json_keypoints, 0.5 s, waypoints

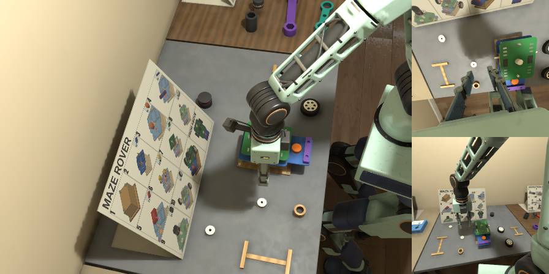R 308 268 140, 0 0 -100, 32 -95 0, 42. Base. Camera 148 757 1140, 28 -44 -85, -90 -42 -8
{"arm": {"points": [307.7, 268.1, 260.1, 298.2, 297.3, 140.1, 318.0, 238.8, 140.2]}, "base": [0.0, 0.0, 0.000]}

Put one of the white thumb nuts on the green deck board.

{"arm": {"points": [299.5, 293.0, 239.2, 280.2, 317.1, 119.1, 319.4, 269.3, 119.2]}, "base": [-0.2, 0.0, 0.000]}
